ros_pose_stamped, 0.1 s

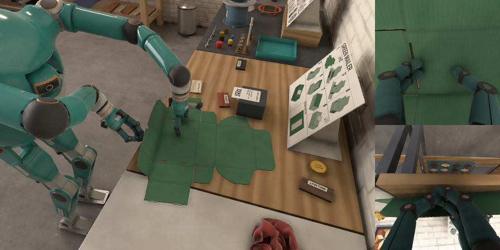R 476 -48 27, 67 0 -74, 0 100 0, 0, tips 0 -1 142, 12 1 144, -12 -1 144. L 611 57 19, 1 1 -100, 0 -100 -1, 60, tips 0 39 145, 12 -38 146, -12 -38 146. Base. Camera 775 -666 742, -13 71 -70, 98 20 1
right_pose: {position: {x: 0.4758, y: -0.0476, z: 0.0272}, orientation: {x: -0.001, y: 0.933, z: -0.001, w: 0.359}}
right_gripper: {position: 0.0000}
right_thumb: {thumb_x: 0.0000, thumb_y: -0.0010, thumb_z: 0.1422}
right_index: {index_x: 0.0115, index_y: 0.0008, index_z: 0.1443}
right_middle: {middle_x: -0.0115, middle_y: -0.0005, middle_z: 0.1440}
left_pose: {position: {x: 0.6109, y: 0.0570, z: 0.0190}, orientation: {x: -1.000, y: 0.001, z: -0.003, w: 0.006}}
left_gripper: {position: 0.0602}
left_thumb: {thumb_x: 0.0000, thumb_y: 0.0392, thumb_z: 0.1450}
left_index: {index_x: 0.0115, index_y: -0.0380, index_z: 0.1464}
left_middle: {middle_x: -0.0115, middle_y: -0.0382, middle_z: 0.1464}
base: {forward: 0.0000, left: 0.0000, turn_left: 0.000}

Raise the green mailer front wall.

right_pose: {position: {x: 0.4774, y: -0.0471, z: 0.0263}, orientation: {x: -0.001, y: 0.933, z: -0.001, w: 0.359}}
right_gripper: {position: 0.0004}
right_thumb: {thumb_x: 0.0000, thumb_y: 0.0192, thumb_z: 0.1286}
right_index: {index_x: 0.0115, index_y: -0.0167, index_z: 0.1341}
right_middle: {middle_x: -0.0115, middle_y: -0.0167, middle_z: 0.1341}
left_pose: {position: {x: 0.6093, y: 0.0587, z: 0.0072}, orientation: {x: -1.000, y: 0.000, z: 0.000, w: 0.000}}
left_gripper: {position: 0.0618}
left_thumb: {thumb_x: 0.0000, thumb_y: 0.0389, thumb_z: 0.1453}
left_index: {index_x: 0.0115, index_y: -0.0390, index_z: 0.1474}
left_middle: {middle_x: -0.0115, middle_y: -0.0394, middle_z: 0.1484}
base: {forward: 0.0002, left: 0.0000, turn_left: 0.000}
